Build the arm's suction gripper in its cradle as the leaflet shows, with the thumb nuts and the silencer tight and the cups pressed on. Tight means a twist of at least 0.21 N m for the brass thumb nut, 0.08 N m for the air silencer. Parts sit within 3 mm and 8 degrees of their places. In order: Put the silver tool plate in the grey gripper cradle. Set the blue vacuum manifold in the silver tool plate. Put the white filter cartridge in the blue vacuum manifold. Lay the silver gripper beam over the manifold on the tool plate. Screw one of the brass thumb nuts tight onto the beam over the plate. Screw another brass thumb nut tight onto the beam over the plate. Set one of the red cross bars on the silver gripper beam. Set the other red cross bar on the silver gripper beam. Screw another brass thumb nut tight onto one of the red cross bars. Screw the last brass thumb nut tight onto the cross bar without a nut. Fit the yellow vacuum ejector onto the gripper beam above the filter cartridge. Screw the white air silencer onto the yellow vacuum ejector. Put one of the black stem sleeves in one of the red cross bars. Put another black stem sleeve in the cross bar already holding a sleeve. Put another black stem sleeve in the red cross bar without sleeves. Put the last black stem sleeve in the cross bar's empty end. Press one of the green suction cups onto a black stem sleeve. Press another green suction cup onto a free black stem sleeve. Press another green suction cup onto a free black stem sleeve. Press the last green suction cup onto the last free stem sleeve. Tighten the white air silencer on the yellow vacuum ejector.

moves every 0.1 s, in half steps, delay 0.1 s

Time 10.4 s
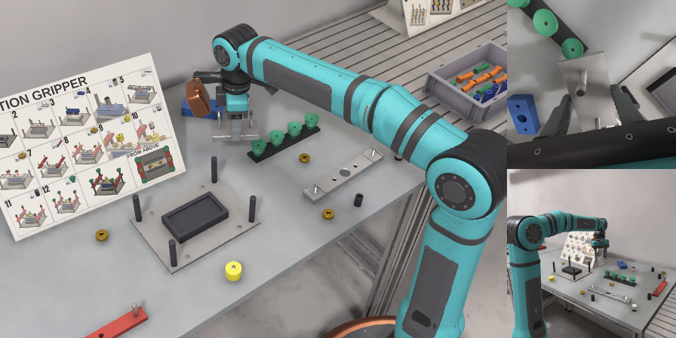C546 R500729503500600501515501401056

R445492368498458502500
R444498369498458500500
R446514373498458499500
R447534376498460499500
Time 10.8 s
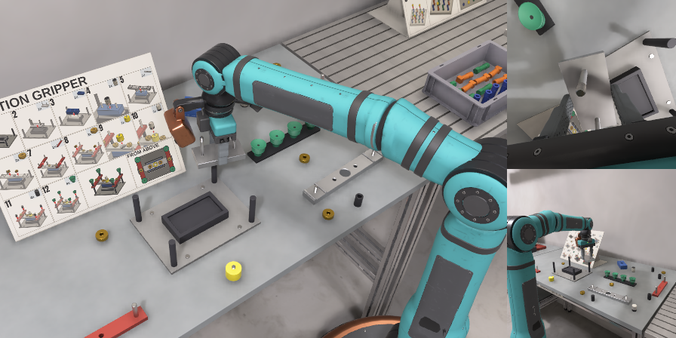C546 R491729484500600500535500406056

R452556387499464502500
R456570394499468502500
R465568415499472502500
R474554435497480501500
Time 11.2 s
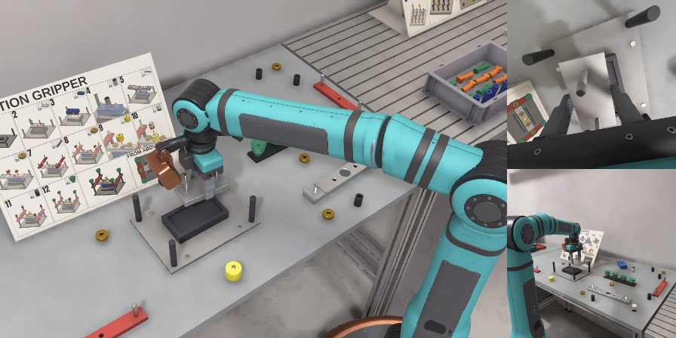C546 R482740464500600501556500417056

R485532461497488501500
hold
R500502493
hold
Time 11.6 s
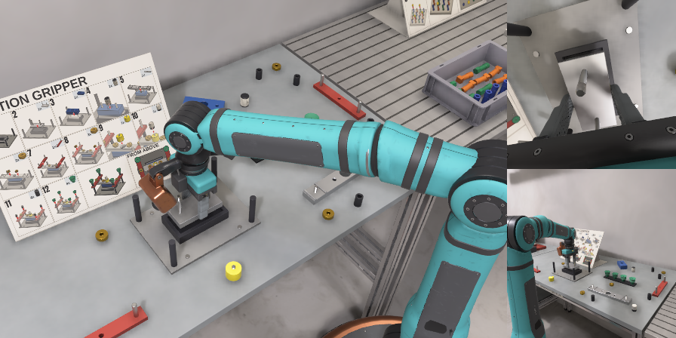C546 R480745459500600499560499420056

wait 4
R504496501
hold
hold
hold
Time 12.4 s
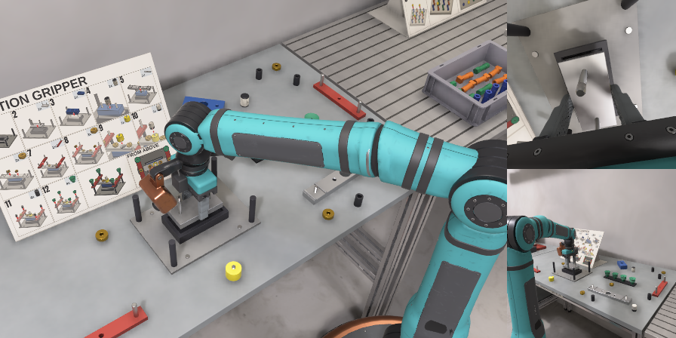C546 R480745459500600499560499420056

hold
R502504501502500501500
R500512503
R502516501502498501500
R502516501
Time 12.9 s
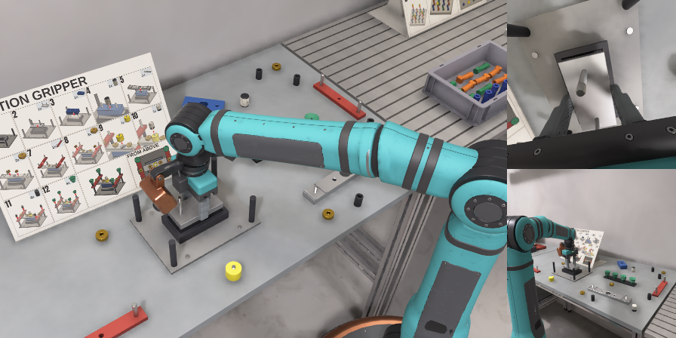C546 R480746459500600500560500420056

R503514500
R503512500
R503508500
hold
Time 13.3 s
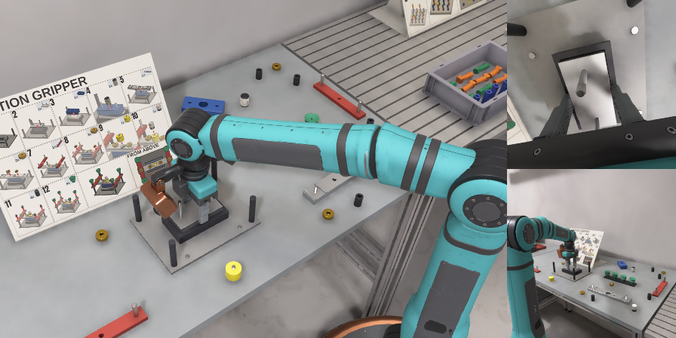C546 R480749459500600500560500420056

hold
hold
R503500500501500498510
hold
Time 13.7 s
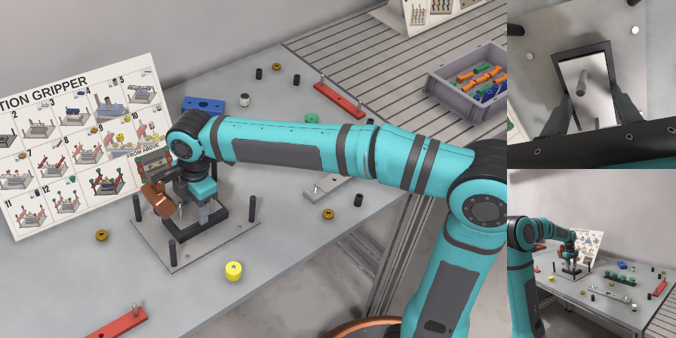C546 R480749459500600500560500420056

hold
R503498500502500501500
hold
hold
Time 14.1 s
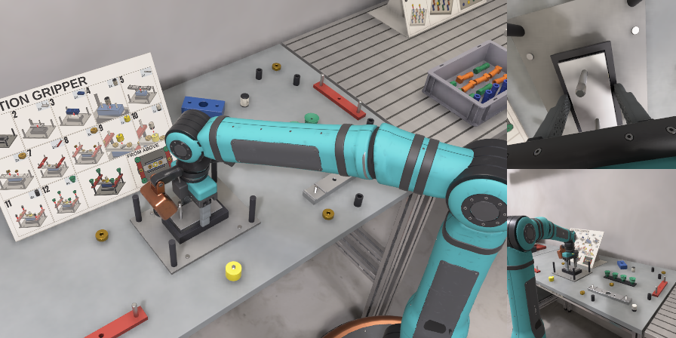C546 R480750459500600500560500420066

hold
R502474501
R501446506
R502414521500504500500
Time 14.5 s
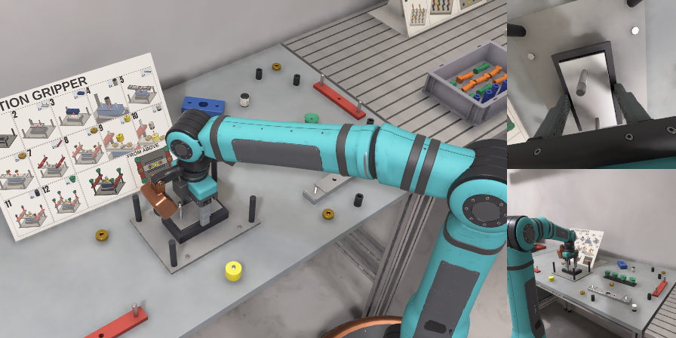C546 R480747460500600500560500420066

R503394540500510500500
R502392564500516500500
R502400586500520500500
R502414603500524500500
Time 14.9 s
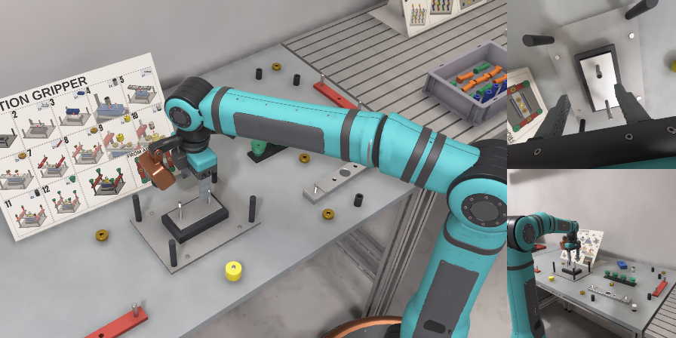C546 R480730468500600500554500416066

R502426615500526500500
R503432620500528500500
R502436622501528498500
R501436623501530498500
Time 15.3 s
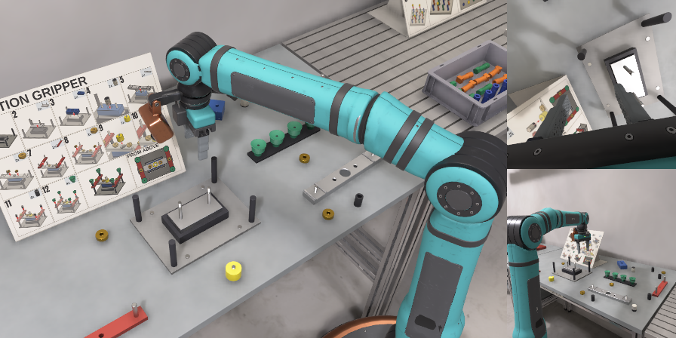C546 R480719485499600500543500409066

R502436623501530498500
R503436624502528501500
R502438623502528501500
R502446626502528501500
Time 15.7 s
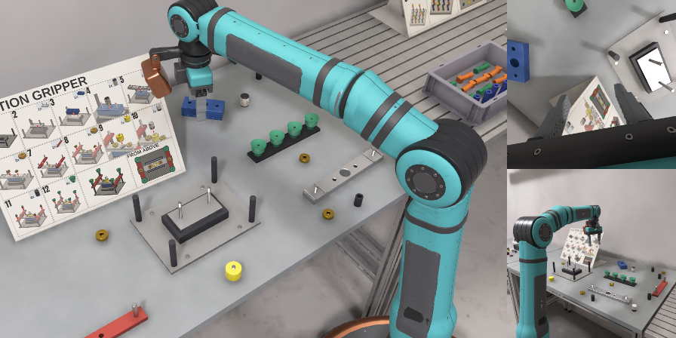C546 R480709506500600500527500404066

R502456629500530498500
R502472633500530498500
R502488634500532500500
R503514627502530500500
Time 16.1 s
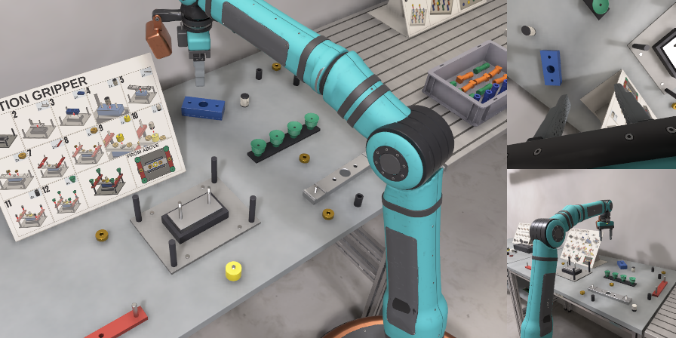C546 R480702527500600500510500401066

R501540612502526500500
R501574588502520500500
R502602564502516500500
R502620548502512500500
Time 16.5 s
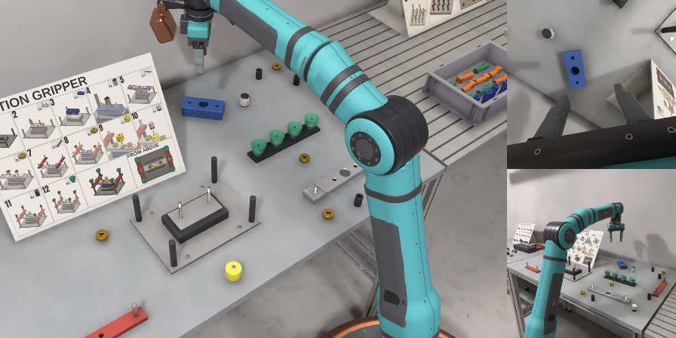C546 R480710545500600500495500400066

R502628540502510500500
R501630540500508500500
R501626538500508500500
R501604532500508500500
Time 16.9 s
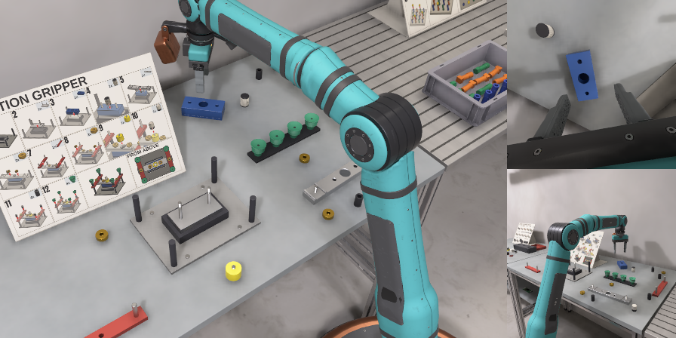C546 R480734554500600500489500401066

R502580522
R501546512
hold
hold
